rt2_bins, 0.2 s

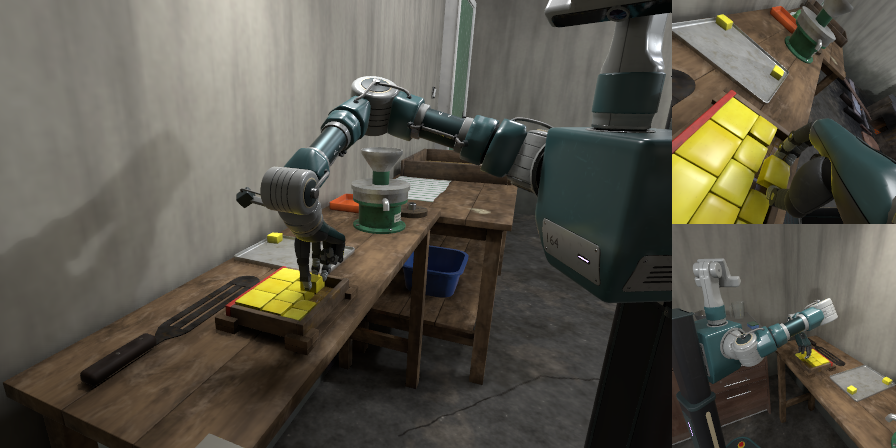R 478 -167 84, 0 -1 -100, -47 -88 0, 31, tips 15 20 124, 24 66 126, 6 68 126, -10 41 61, -21 40 55. Base. Camera 479 551 418, -6 -95 -30, -100 6 0

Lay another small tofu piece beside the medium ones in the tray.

0 128 128 128 128 128 128 211 128 128 128 128 128 128 128 128 128 128 128 128 128 128 128 128 128 128
